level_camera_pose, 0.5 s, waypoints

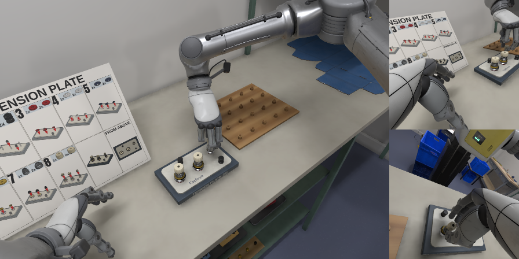R 24 522 520, -1 100 -1, 20 0 -98, 28, tips 15 28 134, 25 73 136, 7 73 135, -11 44 71. L -206 523 277, 38 89 26, 31 15 -94, 104, tips 9 10 133, 25 -112 135, 6 -113 135, -11 -113 131. Base. Camera 601, -3 68 73, 100 4 0
R506630380499600499520500402028t500500500i500500500m500500500r500500500 L448631319538589526531515406104t500500500i500500500m500500500r500500500 B500500500

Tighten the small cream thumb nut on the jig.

R506631380500600500573500431029t500501500i501501500 L448631319538589526531514406104
